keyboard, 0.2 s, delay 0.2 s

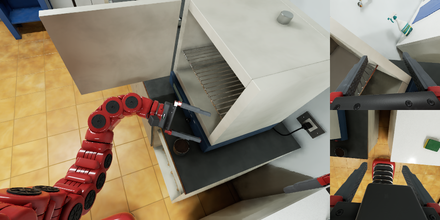R 318 392 9, 0 100 0, 34 0 -94, 80. L 161 510 252, 96 9 -26, -25 68 -69, 80. Camera 785, 7 85 52, 100 -8 0

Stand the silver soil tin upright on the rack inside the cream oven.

L> a5 f24 w2 k5 q4 j3
